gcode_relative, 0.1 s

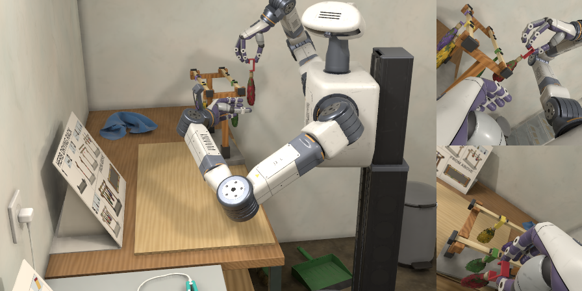R 302 -304 366, 3 2 -100, 100 5 3, 24, tips 14 28 124, 20 59 126, 4 74 126, -13 75 122, -27 77 110. L 329 -72 266, -96 -29 -5, -29 96 1, 74, tips 15 -2 125, 21 -91 125, 4 -91 125, -13 -92 122, -28 -94 108. Base. Camera 336 1700 827, 4 -93 -37, -100 -4 -2

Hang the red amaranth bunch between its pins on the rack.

T1 G91 G1 X10.2 Y-21.8 Z-10.3 A0.0 B0.0 C0.0 S8.9
T2 G91 G1 X0.0 Y0.0 Z0.0 A0.0 B0.0 C0.0 S74.2
